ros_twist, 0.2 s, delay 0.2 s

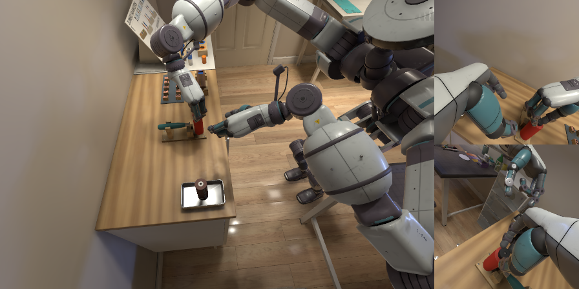R 788 -104 1011, -1 -1 -100, -19 98 -1, 20, tips 20 34 154, 33 75 154, 9 74 155. L 730 23 1076, 35 -68 -65, -89 -46 0, 36, tips 21 -19 153, 21 -97 155, 9 -54 93. Base. Camera 856 422 1556, -15 -55 -82, -96 29 -2

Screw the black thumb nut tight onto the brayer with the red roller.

right_twist: {linear: {x: -0.004, y: 0.000, z: 0.002}, angular: {x: 0.01, y: 0.00, z: -0.83}}
right_gripper: {position: 0.003}
right_thumb: {thumb_x: 0.003, thumb_y: 0.010, thumb_z: 0.001}
right_index: {index_x: 0.000, index_y: 0.000, index_z: 0.000}
right_middle: {middle_x: 0.000, middle_y: 0.000, middle_z: 0.000}
left_twist: {linear: {x: 0.000, y: 0.000, z: 0.000}, angular: {x: 0.00, y: 0.00, z: 0.00}}
left_gripper: {position: 0.036}
left_thumb: {thumb_x: 0.000, thumb_y: 0.000, thumb_z: 0.000}
left_index: {index_x: 0.000, index_y: 0.000, index_z: 0.000}
left_middle: {middle_x: 0.000, middle_y: 0.000, middle_z: 0.000}
cmd_vel: {linear: {x: -0.001, y: -0.001}, angular: {z: 0.00}}
